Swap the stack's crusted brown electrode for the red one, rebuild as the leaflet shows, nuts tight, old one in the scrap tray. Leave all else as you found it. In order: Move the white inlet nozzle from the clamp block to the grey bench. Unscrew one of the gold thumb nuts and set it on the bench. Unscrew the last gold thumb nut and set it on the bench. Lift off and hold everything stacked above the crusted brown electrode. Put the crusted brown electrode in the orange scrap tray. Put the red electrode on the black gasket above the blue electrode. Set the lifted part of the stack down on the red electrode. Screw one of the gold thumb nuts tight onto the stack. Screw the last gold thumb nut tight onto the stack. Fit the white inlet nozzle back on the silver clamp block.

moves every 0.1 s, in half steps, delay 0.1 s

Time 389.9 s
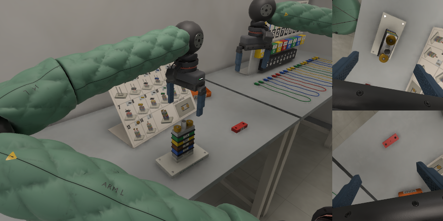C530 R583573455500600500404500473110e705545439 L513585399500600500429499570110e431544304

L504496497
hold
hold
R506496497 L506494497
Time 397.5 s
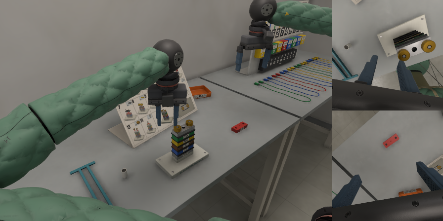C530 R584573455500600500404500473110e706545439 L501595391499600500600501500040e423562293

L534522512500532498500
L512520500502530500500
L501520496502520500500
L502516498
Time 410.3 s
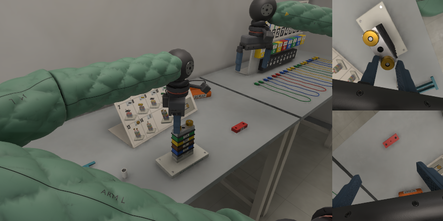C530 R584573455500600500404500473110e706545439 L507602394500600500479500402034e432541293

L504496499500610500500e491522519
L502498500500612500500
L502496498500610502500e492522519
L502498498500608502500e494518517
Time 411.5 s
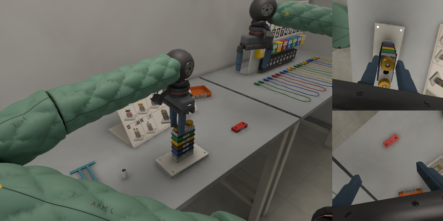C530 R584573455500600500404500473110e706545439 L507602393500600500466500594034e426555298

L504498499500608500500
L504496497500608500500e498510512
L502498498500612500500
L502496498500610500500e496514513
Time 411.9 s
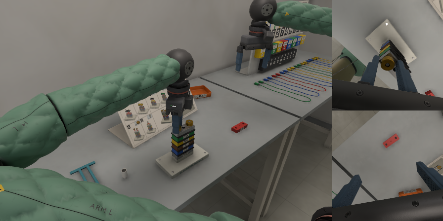C530 R584573455500600500404500473110e706545439 L507602394500600500537500593034e425557299

L504498497500600500500
L504496499502562500500
L502498500502522500500
hold
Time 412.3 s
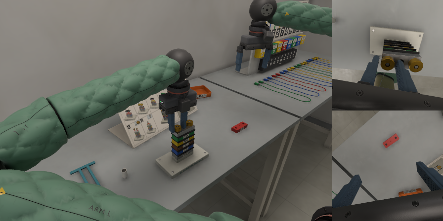C530 R584573455500600500404500473110e706545439 L507602394500600500588500547034e424560300

L502496498500500500466
hold
hold
hold
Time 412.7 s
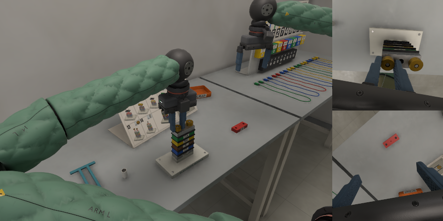C530 R584573455500600500404500473110e706545439 L507602394500600500588499547025e424561300

L502498498500492502500
L502498498500454502500e505488505
L502496498500412500500
L502496498500392500500e506484503
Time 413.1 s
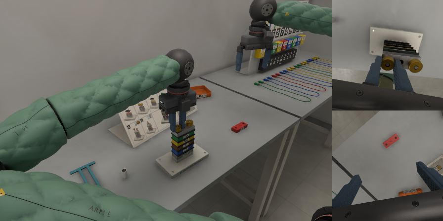C530 R584573455500600500404500473110e706545439 L507602394500600500581500559024e425560299

L502496498500392500500
L502496498500390500500e506482503
L502496498500390500500
L502498498500390500500e506482503
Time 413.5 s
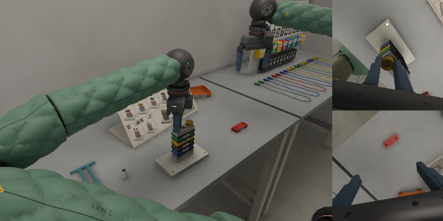C530 R584573455500600500404500473110e706545439 L507602394500600500502500600024e426556298

L502496498500388500500
L502496498500390500500e508480503
L502496498500390500500
L502496498500388500500e508478503
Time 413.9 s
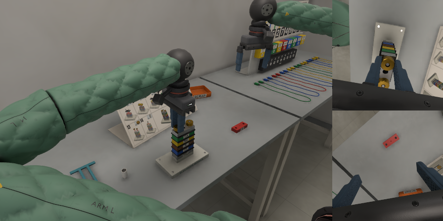C530 R584573455500600500404500473110e706545439 L507602394500600500435500576024e427553297

L502496498500390500500
L502496498500388500500e508478503
L502496498500388500500
L502496498500388500500e510476503
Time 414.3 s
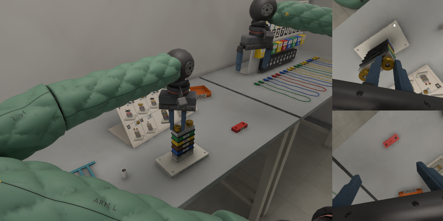C530 R584573455500600500404500473110e706545439 L507602394500600500400500504024e428549296

L502496498500392500500
L502496498500390500500e512472502
L502496498500388500500
L502496498500390500500e514470500
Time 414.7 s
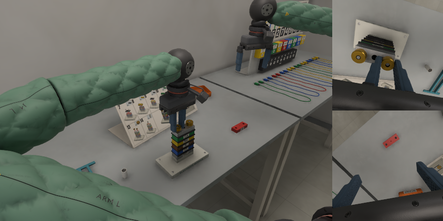C530 R584573455500600500404500473110e706545439 L507602394500600500439500421024e430543294

L502496498500392500500
L502496498500390500500e516468502
L502496498500390500500
L502496498500390500500e520462501
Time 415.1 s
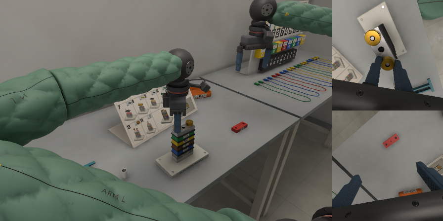C530 R584573455500600500404500473110e706545439 L507602394500600500516500401024e433537292

L502496498500398500500
L502496498500438502500
L502496498500478502500
hold
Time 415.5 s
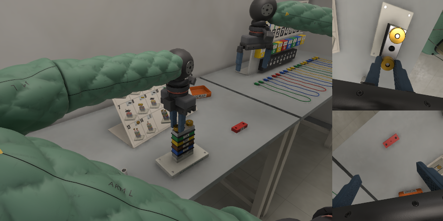C530 R584573455500600500404500473110e706545439 L507602394500600500568500426024e435533290

hold
L502496498500500500510
hold
hold
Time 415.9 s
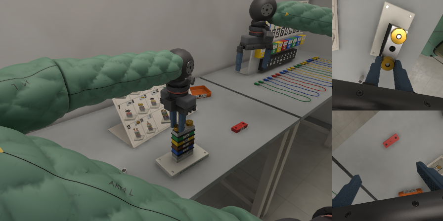C530 R584573455500600500404500473110e706545439 L507602394500600500569500428034e435533290

hold
L504498499500508502500e506492513
L504498499500548502500e498506516
L504496497500588500500
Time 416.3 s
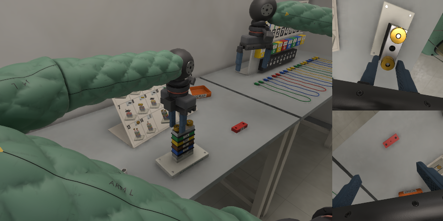C530 R584573455500600500404500473110e706545439 L507602394500600500564500423034e436532290

L502498498500604500500e482532519
L500498498500610500500
L502496498500610500500e489526520
L504498499500610500500
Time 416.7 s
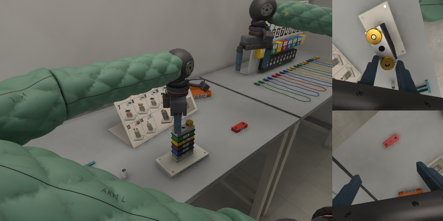C530 R584573455500600500404500473110e706545439 L507602393500600500481500402034e432540292

L504498499500610500500e491522519
L502498498500612500500
L502496498500612500500e492522517
L502498498500608500500
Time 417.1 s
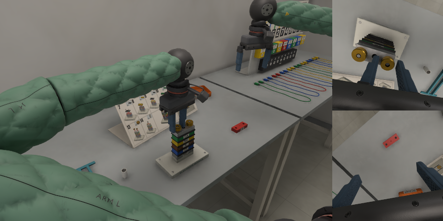C530 R584573455500600500404500473110e706545439 L507602394500600500420500441034e430545294

L504496499500608500500e494518519
L504496499500610502500
L504496497500610502500e496514517
L502498498500610500500
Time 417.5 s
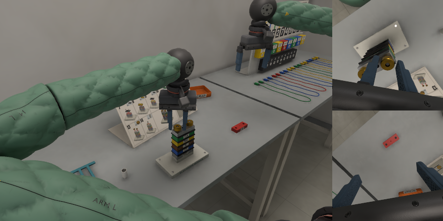C530 R584573455500600500404500473110e706545439 L507602394500600500402500519034e428549296

L502496498500610500500e496516515
L502498498500610500500
L504496499500610500500e496514517
L504498499500610500500
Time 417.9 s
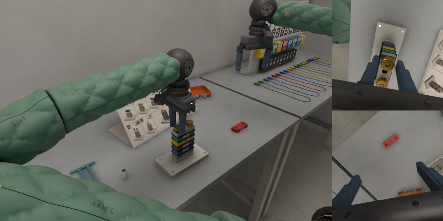C530 R584573455500600500404500473110e706545439 L507602393500600500447500585034e426553297

L504496497500610502500e498512514
L502498498500608502500
L502496498500608500500e498512512
L502498500500610500500
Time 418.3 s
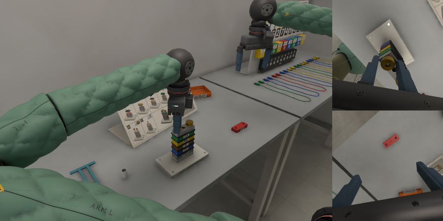C530 R584573455500600500404500473110e706545439 L507602393500600500527500596034e426557299

L504498499500610500500e496512513
L504498497500604500500
L502496498500564500500
hold
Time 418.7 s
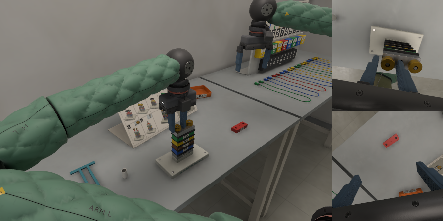C530 R584573455500600500404500473110e706545439 L507602393500600500586500550034e425560300

hold
L504496497500500500466
hold
hold
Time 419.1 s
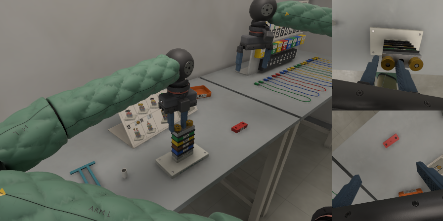C530 R584573455500600500404500473110e706545439 L507602393500600500588500547028e424560300

hold
L502498500500492500500
L502496500500454500500e503490504
L502496500500412502500
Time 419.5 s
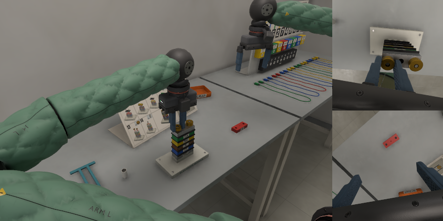C530 R584573455500600500404500473110e706545439 L508602393500600500585500552025e424560300

L502496500500392502500e504484503
L502496500500390500500e506482501
L502496498500388500500
L502496498500390502500e504484501
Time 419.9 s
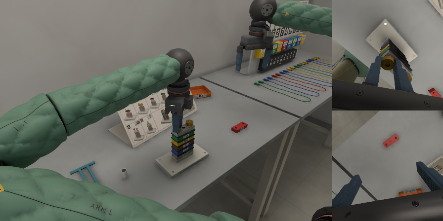C530 R584573455500600500404500473110e706545439 L508602394500600500522500598025e425557299

L502496498500390502500
L502496498500390500500e506482501
L502496498500390500500
L502496498500388502500e508476501
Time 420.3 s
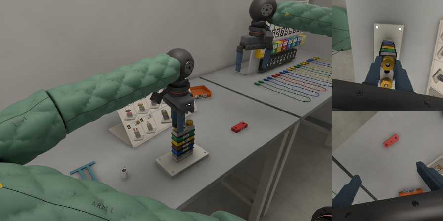C530 R584573455500600500404500473110e706545439 L508602394500600500444500583025e426554297

L502496498500390500500
L502496498500390500500e508480501
L501496496500390500500
L501496496500392500500e510476503
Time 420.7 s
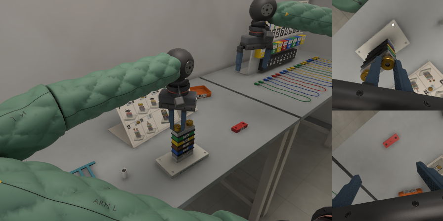C530 R584573455500600500404500473110e706545439 L507602394500600500401500513025e428550296

L501496496498392500500
L504496497498390500500e511474505
L504496497500390500500e512472502
L504496497500392500500
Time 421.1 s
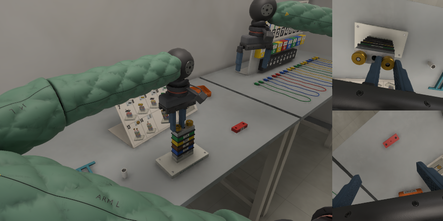C530 R584573455500600500404500473110e706545439 L507602394500600500423500436025e429545294

L504496497500388500500e512472502
L504496497500390500500e514468500
L504496497500390500500
L504496497500390500500e516468500
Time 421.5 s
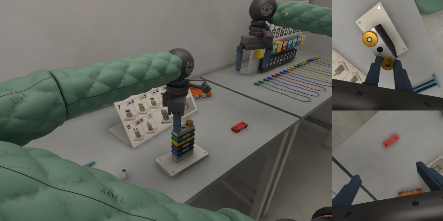C530 R584573455500600500404500473110e706545439 L507602394500600500506500400025e432538292

L504496497500392500500
L504496497500396500500e520462501
L504496497500436500500
L504498499500478500500
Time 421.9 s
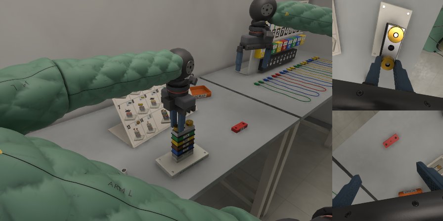C530 R584573455500600500404500473110e706545439 L507602393500600500566500425025e435533291

hold
hold
L504498499500502500510
L504498499500502500509
hold
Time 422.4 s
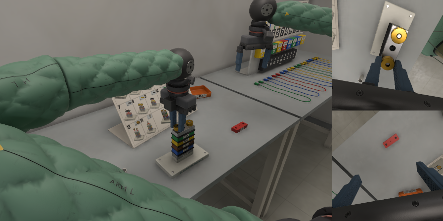C530 R584573455500600500404500473110e706545439 L507602393500600500570500428025e436531290

hold
L502496498500508500500
L502496498500546500500e491514511
L502496498500588500500
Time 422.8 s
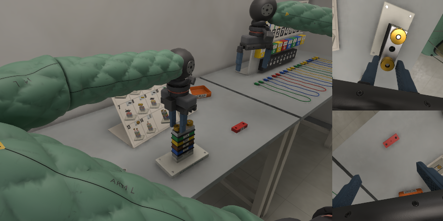C530 R584573455500600500404500473110e706545439 L508602394500600500568500426034e436532291

L502496498500608500500e484532518
L502498500500608500500
L504498497500610500500e486528518
L504498497500612500500
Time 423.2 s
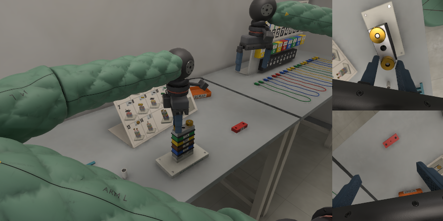C530 R584573455500600500404500473110e706545439 L507602394500600500501500400034e433539292

L502496498500610500500e490524517
L502498500500608500500
L504496499500610500500e492520517
L502498498500608500500
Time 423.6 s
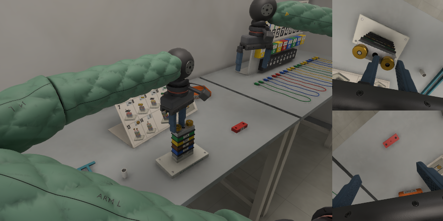C530 R584573455500600500404500473110e706545439 L507602394500600500420500440034e429546294

L502496498500608500500e494518517
L502496498500610500500
L504496497500612502500e496514517
L504498499500610502500
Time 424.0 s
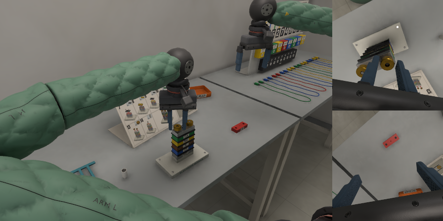C530 R584573455500600500404500473110e706545439 L507601393500600500400500508034e428550295

L504496499500610500500e496514517
L502498498500608500500
L502498498500610500500e496516515
L502498498500608500500
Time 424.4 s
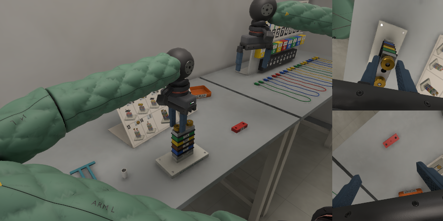C530 R584573455500600500404500473110e706545439 L507601394500600500439500579034e426553297

L504496499500612500500e498510514
L502498498500612502500
L502496498500608502500
L504498497500608500500e498514516
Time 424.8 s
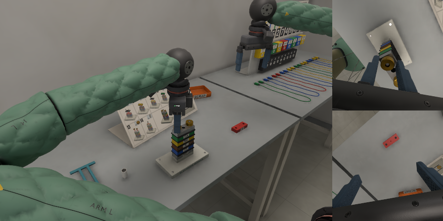C530 R584573455500600500404500473110e706545439 L507602394500600500518500598034e426556298

L504498499500608500500
L502496500500604500500e498510512
L502496498500562500500
L502496498500522500500
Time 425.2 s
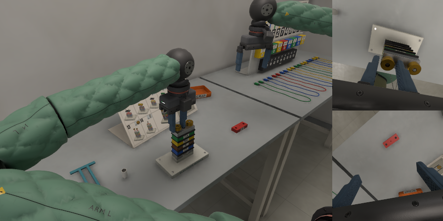C530 R584573455500600500404500473110e706545439 L507602394500600500586500551034e425560300

hold
L504496499500500500466
hold
L502498498
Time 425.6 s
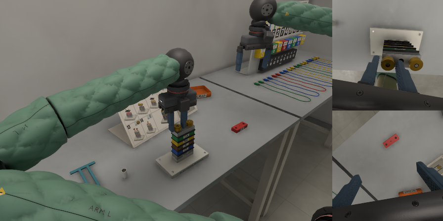C530 R584573455500600500404500473110e706545439 L507602394500600500588500547034e425560300

L502498498
L502498498500492500500
L502498498500454500500
L502498498500412500500e504488503
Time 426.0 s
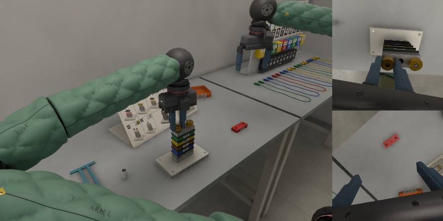C530 R584573455500600500404500473110e706545439 L507602394500600500587500549024e425560300

L502498498500392500500
L502496498500390502500e506482501
L502496498500388500500
L502496498500390500500e506482503
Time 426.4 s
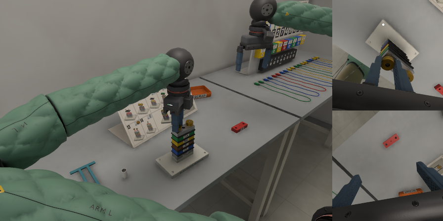C530 R584573455500600500404500473110e706545439 L507601394500600500533500595024e425557299

L502496498500390502500
L502496498500388502500e506480503
L502496498500388500500
L502496498500392500500e508480503
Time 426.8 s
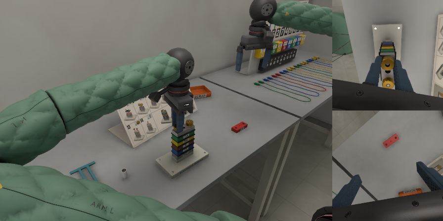C530 R584573455500600500404500473110e706545439 L507601394500600500451500587024e426554297

L502496498500390500500
L502496498500390500500e508478503
L502496498500388500500
L502496498500388500500e512474502
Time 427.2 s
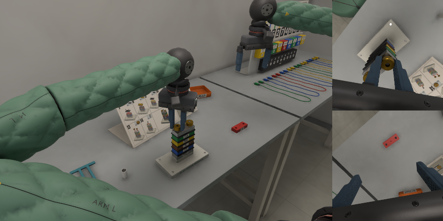C530 R584573455500600500404500473110e706545439 L507601394500600500403500524024e428550296

L502496498500390500500
L502494498500390500500e512474502
L502494498500392500500
L502494498500388500500e512472502
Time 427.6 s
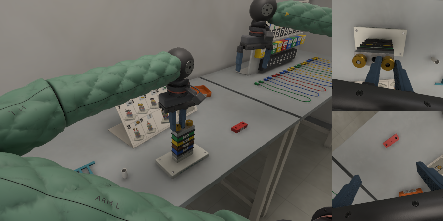C530 R584573455500600500404500473110e706545439 L507601394500600500417500445024e429545294

L502494498500390500500
L502494498500390500500e516468502
L502494498500388500500
L502494498500390500500e518464502
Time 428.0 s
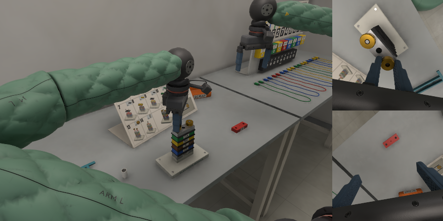C530 R584573455500600500404500473110e706545439 L507601394500600500485500401024e432540293

L502494498500390500500
L502494498500396502500e523460503
L502494498500436502500
L504494497500476500500
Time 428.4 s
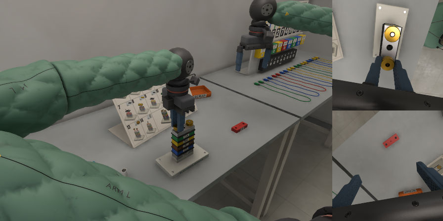C530 R584573455500600500404500473110e706545439 L507601394500600500561500421024e435533290

L502496498
hold
hold
hold
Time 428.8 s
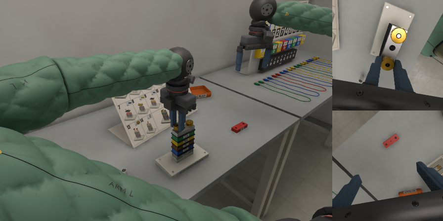C530 R584573455500600500404500473110e706545439 L507601394501600500569500428024e436532290

L504484497500518502500e491520519
L499470496500534502500e475548524
L482468486500538500500e465572509
L462472473500536500500e460590489
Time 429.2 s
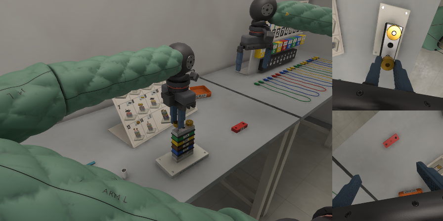C530 R584573455500600500404500473110e706545439 L507597393500600500557501418024e433537291

L442486455500538500500e456614470
L426502447498538500500e461610451
L422524446498538500500e472602441
L431542451498538502500e480594442
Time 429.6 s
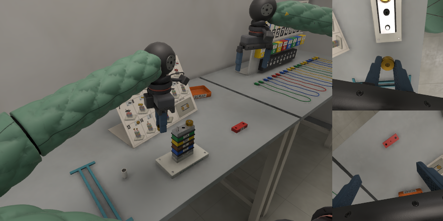C530 R584573454500600500404500473110e706545439 L492596384501600500531500405024e424561282

L444560459500538502500e487588445
L456576470500538500500e492580453
L471588478498538500500e495564466
L484594486498538502500
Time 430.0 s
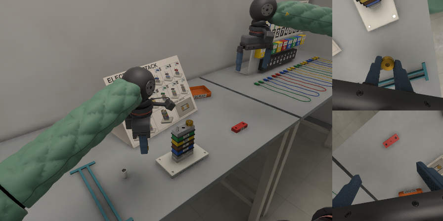C530 R584573455500600500404500473110e707545439 L480614375501600500499500400024e421585267

L495596493500538502500
L499592496502538500500
L502574498502538500500
L502554498500534500500
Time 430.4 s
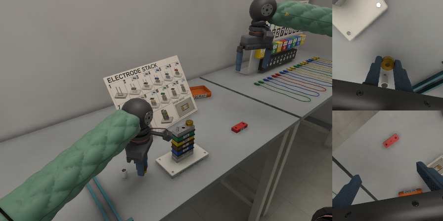C530 R584573455500600500404500473110e706545439 L479632374500600500474500404024e420592264

L502534500500520500500
L504518499
L504506497
L502500498
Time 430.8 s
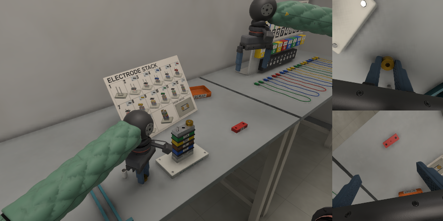C530 R584573455500600500404500473110e706545439 L479639374500600500462500408024e421594263

hold
hold
L502500498500500500516
hold
hold
